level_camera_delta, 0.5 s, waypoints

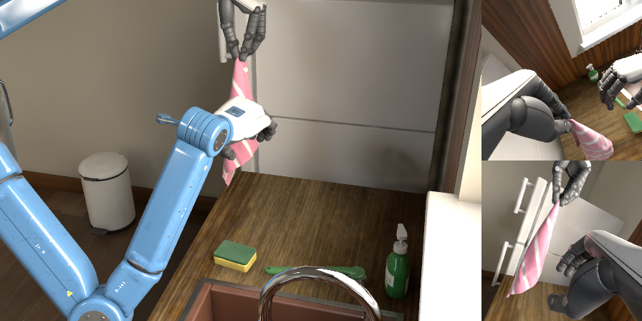R -34 696 1238, 6 86 50, 54 -45 72, 50, tips 21 31 177, 30 102 178, 6 102 178, -18 103 173, -39 105 155. L -22 534 1411, -6 99 -16, -95 -1 30, 0, tips 21 -56 178, 30 -75 179, 6 -70 179, -17 -70 173, -40 -73 155. Camera 1001, -2 52 86, 100 4 0

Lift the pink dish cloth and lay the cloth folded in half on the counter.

R500500500500500500501t500500500i500500500m500500500r500500500l500500500 L500500500500500500501t502480493i499513495m500505497r500500500l500500500
